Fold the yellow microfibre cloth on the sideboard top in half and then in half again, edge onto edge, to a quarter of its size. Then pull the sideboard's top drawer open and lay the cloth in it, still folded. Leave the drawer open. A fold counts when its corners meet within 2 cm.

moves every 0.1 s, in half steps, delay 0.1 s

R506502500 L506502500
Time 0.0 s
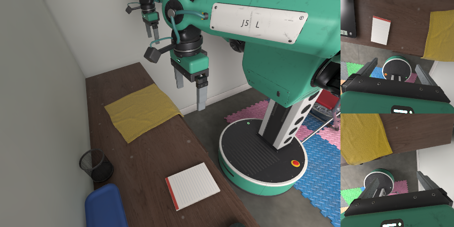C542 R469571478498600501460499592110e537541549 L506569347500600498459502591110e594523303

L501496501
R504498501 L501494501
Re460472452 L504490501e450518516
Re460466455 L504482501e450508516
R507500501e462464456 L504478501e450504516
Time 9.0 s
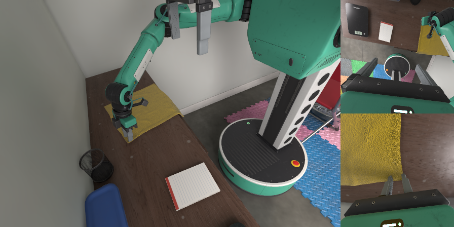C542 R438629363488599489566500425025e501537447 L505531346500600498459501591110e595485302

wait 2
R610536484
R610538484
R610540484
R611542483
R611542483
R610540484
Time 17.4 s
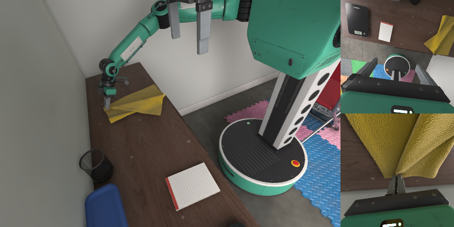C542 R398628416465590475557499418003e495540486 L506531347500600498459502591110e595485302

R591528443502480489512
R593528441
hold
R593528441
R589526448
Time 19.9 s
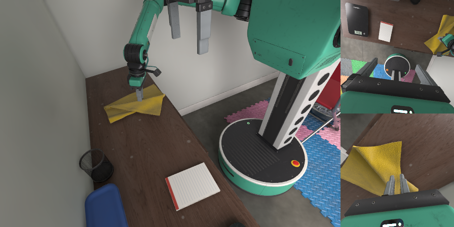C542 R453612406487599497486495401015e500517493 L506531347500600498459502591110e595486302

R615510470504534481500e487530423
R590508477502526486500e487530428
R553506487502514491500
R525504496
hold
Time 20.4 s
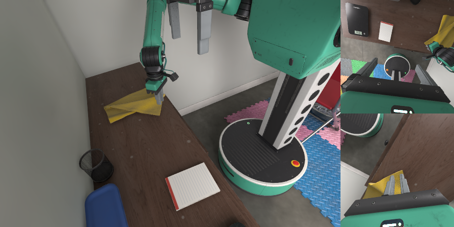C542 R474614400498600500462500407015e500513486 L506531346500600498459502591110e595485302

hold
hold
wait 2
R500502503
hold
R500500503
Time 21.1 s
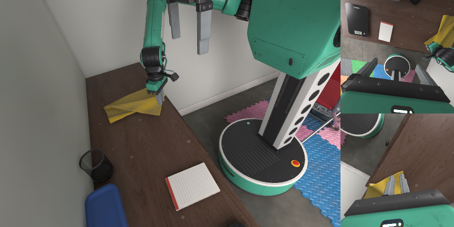C542 R474614400499600500463500407015e500514486 L506531347500600498459502591110e595485302

hold
hold
R494514503500498500510
R483528506500496500500
R476542508501494501500
R473546508501494501500
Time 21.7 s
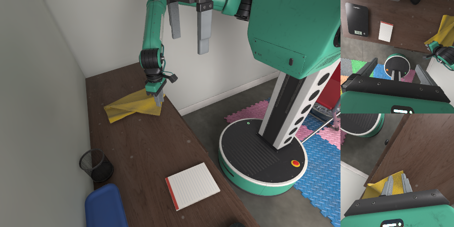C542 R473617401500600500464500407025e499516486 L506531347500600498459502591110e595485302

R480550506500494500500
R486550506500494500500
R496542504
R503530503
R507514501
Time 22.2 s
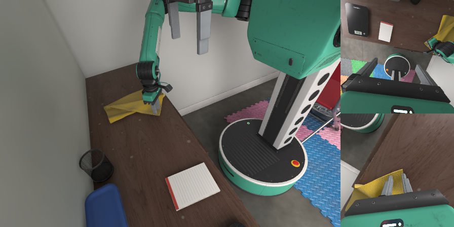C542 R467629402500600500468500405025e497524484 L506531347500600498459502591110e595485302

hold
R510504501
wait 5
R510506501
hold
hold
R510504501500500500490
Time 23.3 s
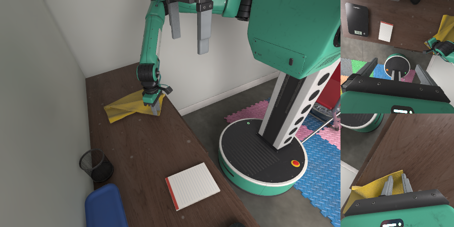C542 R466631402499600500468500405025e497525483 L506531347500600498459502591110e595485302

R510504501500500500490
R509506502501498501492
R509506502501498501492
R510504501500498500492
R510504501501498499495
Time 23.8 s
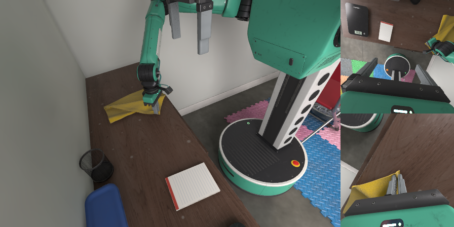C542 R466631402499600500468500405006e497525483 L506531347500600498459502591110e595485302

hold
R510506501
hold
hold
R507490504500492500500
R507470510500482500500
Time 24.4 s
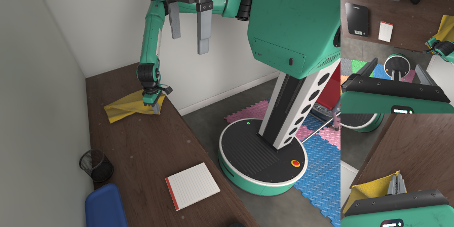C542 R466631402499600500469500405004e497525483 L506531347500600498459502591110e595485302

R506452520500474500500
R505442532501468501500
R503442547503466500500
R502448559501466499500
R500458571501466499500
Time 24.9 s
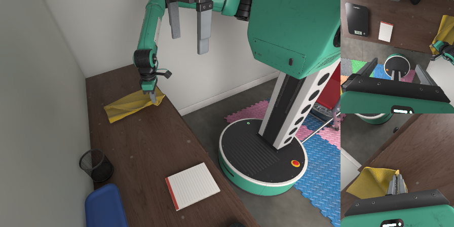C542 R465617410499600500493500400004e499520493 L506531347500600498459501591110e595485302

R497466579500466500500
R496476586503464500500
R494484589503466500500e501524523
R495498591501466499500
R494508589500466500500
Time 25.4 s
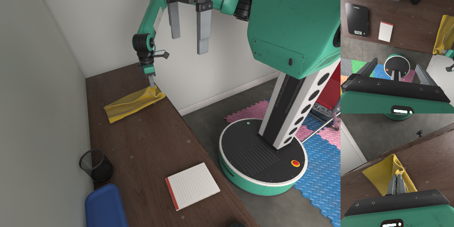C542 R463610431500600499524499403004e505519514 L506531347500600498459502591110e595485302

R492520585501466501500e492558514
R493528578503468500500e489562506
R497528560503474500500e482544484
R499524540501482501500 L503500500
R501512520501490501500
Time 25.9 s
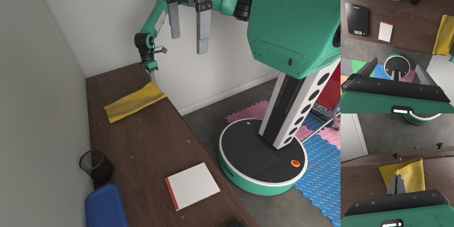C542 R461615450500600499548499412004e512527532 L506531347500600498459502591110e595486302

R503504508
hold
hold
hold
R499512516501494499500
R494526527501490499500
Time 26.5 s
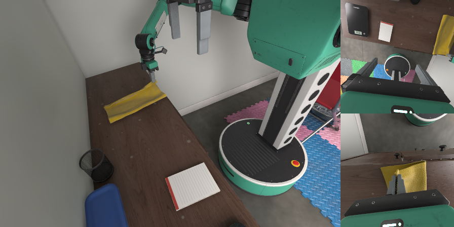C542 R461617452500600499552499414004e512528533 L506532347500600498460502591110e595486302

R491540536500492500500
R493544534501492501500
R497540524
R499530513
R502516504
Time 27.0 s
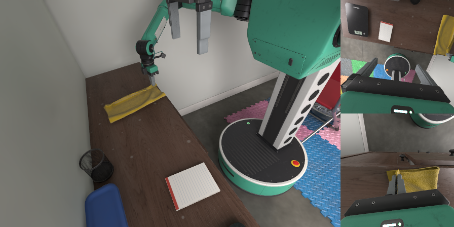C542 R459627459500600499557499418004e513533535 L506531347500600498459502591110e595486302

R503504503
hold
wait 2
R504500504500500500511
hold
hold
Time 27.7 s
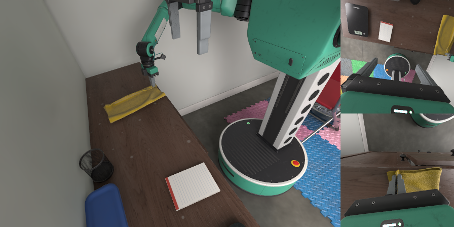C542 R459628459500600499557499418008e513533535 L506532347500600498459502591110e595486302

hold
R502500504
R498500511
R494498519
R488496525
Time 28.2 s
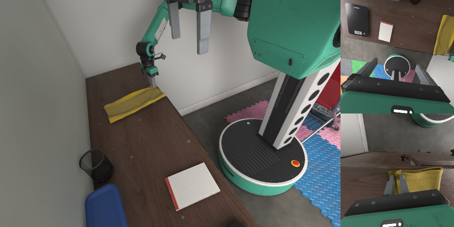C542 R458628459500600499557499418015e513534536 L506532347500600498459502591110e595486302

R485496527
R485494527
R487488526
R492476520
R498464514 L503498500
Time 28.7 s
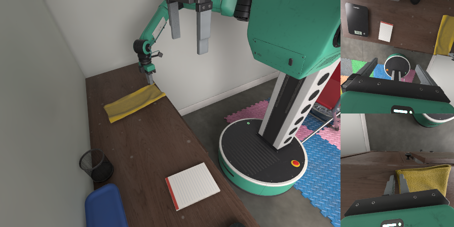C542 R454627465500600499557499418015e515534538 L506532347500600498459502591110e595486302

R499446507e467486448
R500436500503496500500
R492442488503478500500
R484460477501460499500
R476480470501448499500
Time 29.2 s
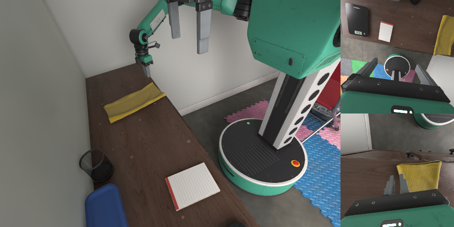C542 R452614465500600499563499422015e517530540 L506531347500600498459502591110e595486302

R477494465501444499500
R479500464503444500500
R480498463501444501500
R482498461500442500500
R484500461500442500500e445518389 L504500501
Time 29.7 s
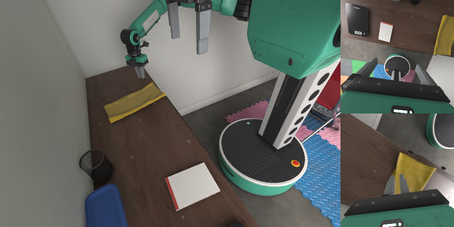C542 R445611456501600500592499462015e510529530 L505531347500600498459502591110e595485302

R487500458500440500500
R488498457500440500500
R493500455501440499500
R495502452501438499500
R498504449501436499500
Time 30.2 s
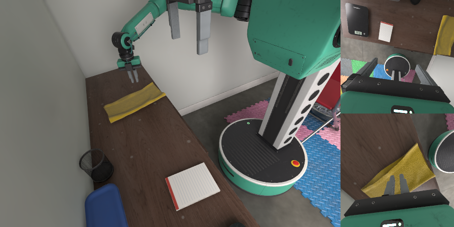C542 R437610446501600500599499513015e504529518 L506531347500600498459502591110e595486302

R502504450501438499500
R510504454501448499500
R518504462500458497500
R526504472500472497500
R533506479
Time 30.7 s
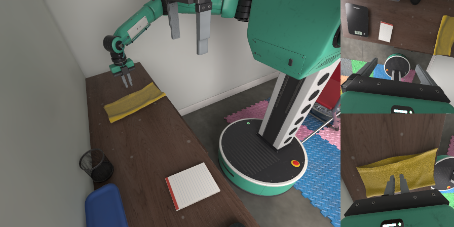C542 R430610437501600500584499554015e500531508 L505531346500600498459502591110e595486302

hold
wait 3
R539506479
hold
hold
hold
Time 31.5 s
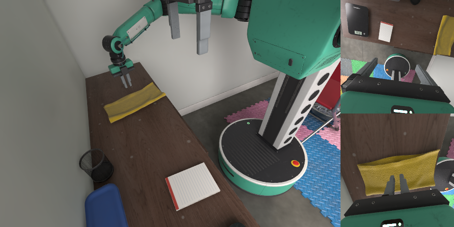C542 R430610436501600500583499556015e500532508 L505531347500600498459502591110e595486302

R543522474503490497540
R547540467503490497540
R549554461501490496540e475550403
R551558460500492497520
R549562461
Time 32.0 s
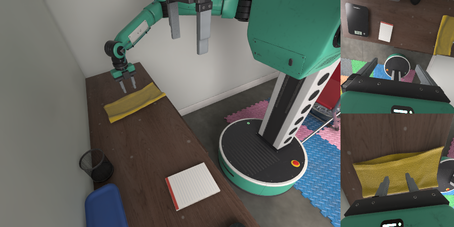C542 R431616434502600500583498555055e499534505 L506531347500600498459502591110e595486302

R548564468
R543550474
R540534480
R539520482
hold
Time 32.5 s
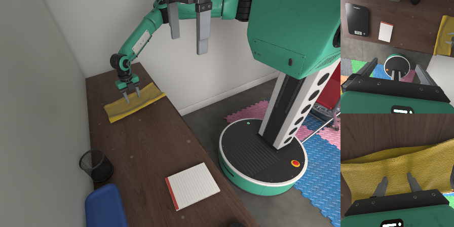C542 R433629430501600500584499555056e498539501 L505531346500600498459502591110e595486302

hold
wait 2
R540508483
R540510483
R540512483
R540512483
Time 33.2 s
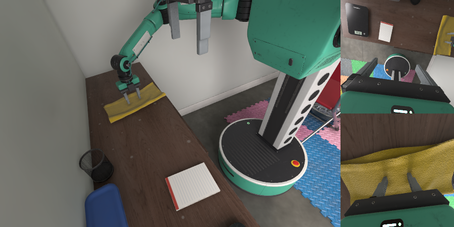C542 R433630430501600500584499555056e498539501 L506531346500600498459502591110e595486302

R540512483
hold
hold
R540512483501490496490
R540512483500490494490
R540512483500490494490
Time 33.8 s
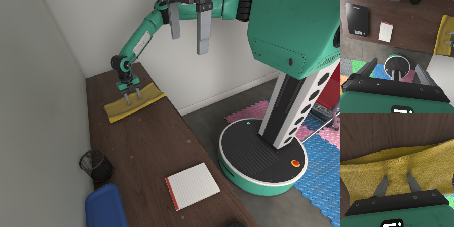C542 R433630430501600500584499555046e498540501 L506531347500600498459502591110e595486302

R540514483501490496490
R540514483501490496490
R540512483501490496490
R540514483501490496490
R540514483501490496490
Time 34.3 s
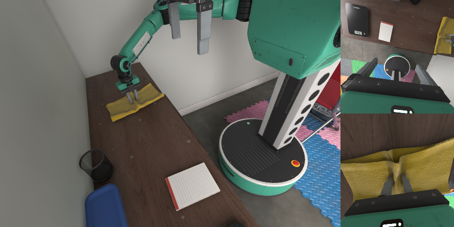C542 R433630430501600500584499554026e498540501 L506531347500600498459502591110e595486302

R540514483500490497490
R540514483500488497491
R540514483501488496492
R540514483501490496494
R540514483501490496494
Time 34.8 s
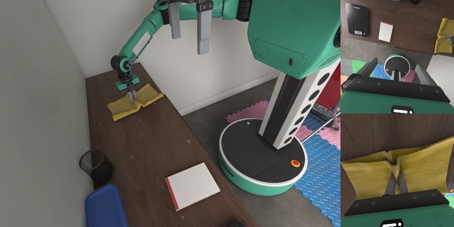C542 R433630430501600500584499555010e498540501 L506531347500600498459502591110e595486302

R542514484501490496495
R542514484501490496495
R540514483501490496495
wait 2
R536490482
R530464476500488497500
R521440468
R515426457500486500500
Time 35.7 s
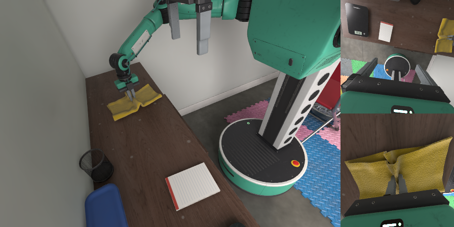C542 R432626429500600500584500555009e498538501 L505532347500600498459502591110e595486302

R506424443497484503500
R503434432495482506500
R503444423493482507500
R505452418493480507500
R517464423495478506500
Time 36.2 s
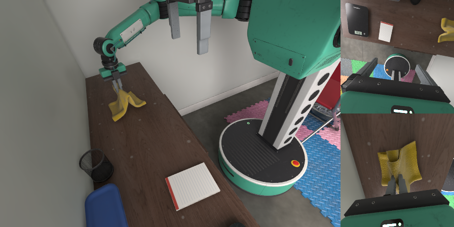C542 R422607422495600496583506556009e497532494 L506531346500600498459502591110e595486302

R534478431497478503500
R554496441
hold
R574520449503476497500
hold
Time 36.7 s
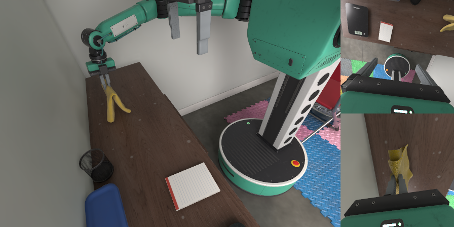C542 R412597416489599492583514554009e497530487 L505531346500600498459501591110e595486302

R577520449
R577520449503476497500
hold
hold
R576518450
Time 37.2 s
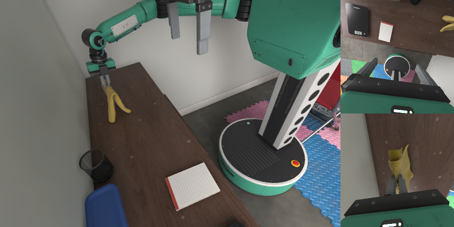C542 R412597416488599492583515554009e497530488 L505531346500600498459501591110e595486302

hold
hold
hold
hold
hold
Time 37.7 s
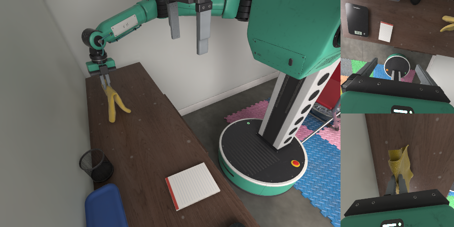C542 R412597416488599492583515555009e497529488 L505531346500600498459502591110e595486302

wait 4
R585516467503478494500
R597514486504482493500
R608514507505484491500e495522470
R612514517505484491500
R607516523503488497500
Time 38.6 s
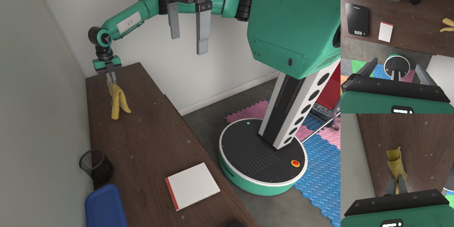C542 R419597423490599493583512554009e498527496 L505531346500600498459501591110e595486302

R600522527497490503500
R590526532493492510500
R579528535489496515500
R569532537487498518500
R561538534485500519500
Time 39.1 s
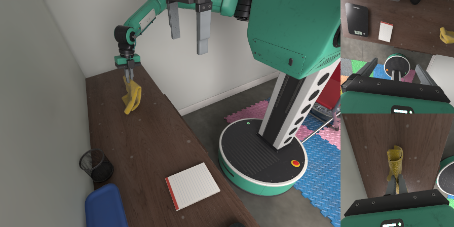C542 R437602433481597488581523554009e505527519 L506531347500600498459502591110e595486302

R556548533487500520500
R549552532487500520500e499536507
R545554531485500519500
R545556531487500518500
R547558532488500519500
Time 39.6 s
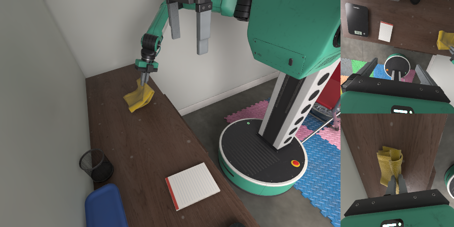C542 R450615441464590476575544549009e514534537 L506532347500600498460502591110e595486302

R546558529488500519500
R539548523489498515500
R530534514492498509500
R517520508496500504500
hold
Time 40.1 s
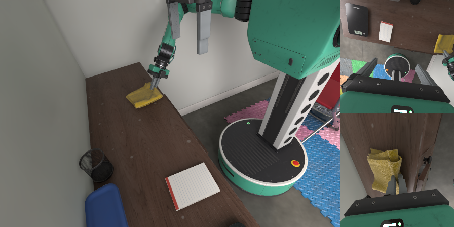C542 R458627447453582468569557545009e522543548 L506531347500600498460502591110e595486302

hold
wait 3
R506504503
R504504504
hold
hold
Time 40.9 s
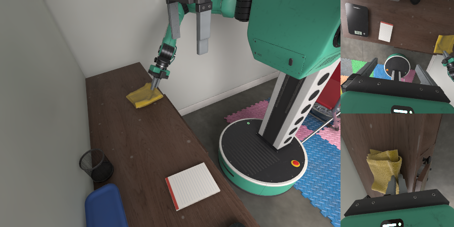C542 R458628447453582468569557545009e523544548 L506532347500600498459502591110e595486302

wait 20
R497486497504500496500
R488466492511500488500e441466426
R481446485515500481500e434452415
R478434482519500477500
R478428482520500472500
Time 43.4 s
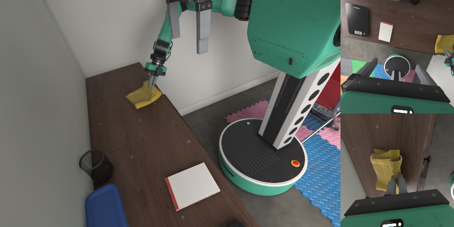C542 R455621445459587473573549548008e519538544 L506531347500600498459502591110e595485302

R475424483522500471500
R477426484523500469500
R480424484522500471500
R487420488519500471500
R494420492519500474500
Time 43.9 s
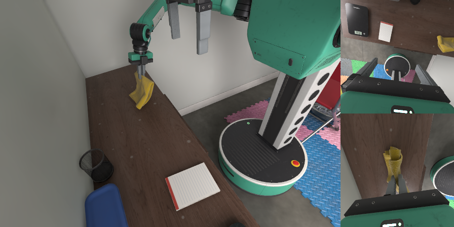C542 R448601441483598489582520554008e511526530 L505532347500600498460502591110e595486302

R503434494516498480500
R511454494511496485500e458488395
R514478497505496491500e464498412
R515494498504496496500e464512421
Re465520426
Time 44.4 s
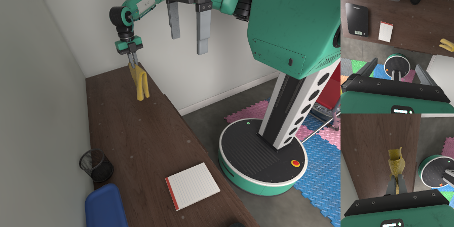C542 R446585439499600499583501555008e508518521 L506531347500600498459502591110e595486302

R517504497
R518504495
hold
hold
R517502497503496497500
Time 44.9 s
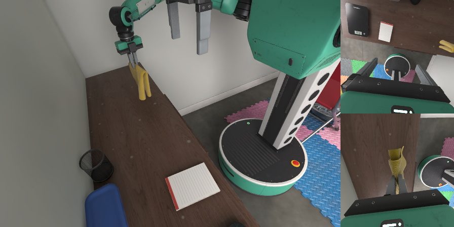C542 R446586439500600499583500555008e508518520 L506531347500600498459502591110e595486302

hold
hold
hold
hold
hold
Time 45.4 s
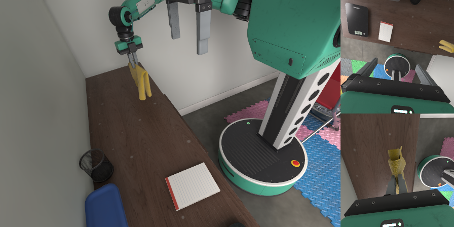C542 R446586439500600500583500555008e508518520 L505532347500600498459502591110e595486302

hold
hold
hold
hold
hold
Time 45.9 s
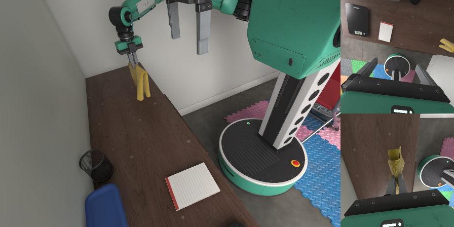C542 R446586439500600500583500555008e508518520 L505531347500600498459502591110e595486302

hold
hold
hold
hold
hold
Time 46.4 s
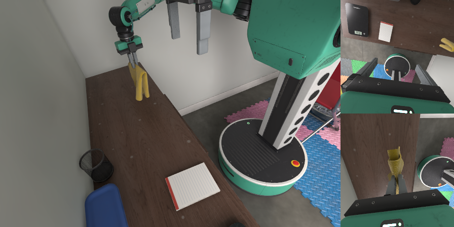C542 R446586439500600500583500555008e508518520 L505531347500600498459502591110e595486302

hold
hold
hold
hold
hold
